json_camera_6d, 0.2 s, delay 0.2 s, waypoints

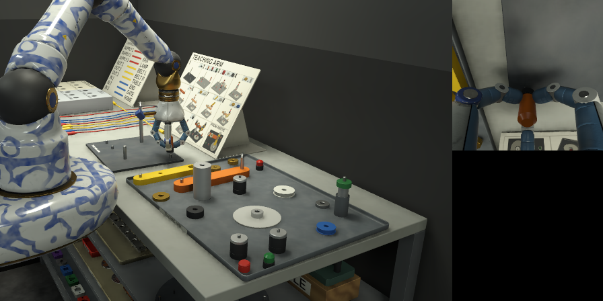R -167 -6 1433, -2 95 33, -1 -33 95, 16, tips 0 -16 131, 14 8 132, -14 8 132. Base. Camera 499, 3 -95 -32
{"arm": {"position": [-0.167, -0.006, 1.433], "rotation": [-1.000, -0.013, -0.013, -0.008, -0.326, 0.945], "gripper": 0.016, "thumb": [0.000, -0.016, 0.131], "index": [0.014, 0.008, 0.132], "middle": [-0.014, 0.008, 0.132]}, "base": [0.000, 0.000, 0.000]}

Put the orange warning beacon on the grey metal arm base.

{"arm": {"position": [-0.167, 0.004, 1.436], "rotation": [-1.000, -0.005, -0.010, -0.008, -0.334, 0.943], "gripper": 0.001, "thumb": [0.000, -0.004, 0.123], "index": [-0.003, -0.002, 0.118], "middle": [0.003, -0.001, 0.118]}, "base": [0.000, 0.000, 0.000]}
